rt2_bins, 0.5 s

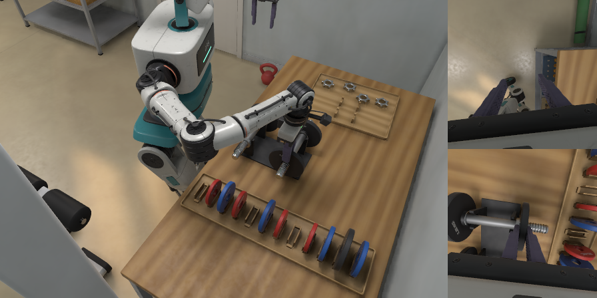R 484 -253 122, 0 0 -100, -28 -96 0, 15. L 270 480 158, 0 0 -100, 98 -17 0, 75. Base. Camera 470 -989 988, -17 63 -76, 97 25 -1

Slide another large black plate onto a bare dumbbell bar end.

0 128 128 125 128 128 128 195 128 128 128 128 128 128 106 128 128 128
